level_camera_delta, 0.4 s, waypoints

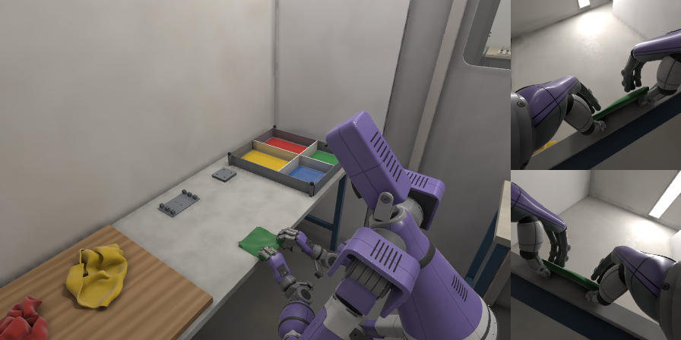R 82 951 971, -92 21 33, -20 -98 7, 24, tips 15 26 124, 21 64 125, 4 65 125, -13 63 121. L 22 952 895, -54 36 76, 21 93 -30, 23, tips 15 -26 125, 21 -63 125, 4 -65 125, -12 -64 122. Base. Camera 1760, -1 52 85, 100 2 0

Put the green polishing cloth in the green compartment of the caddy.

R500499500500500500486t500508500i500493500m500492500r500492500 L500500500500500500485t500492500i500508500m500508500r500508500 B500500500
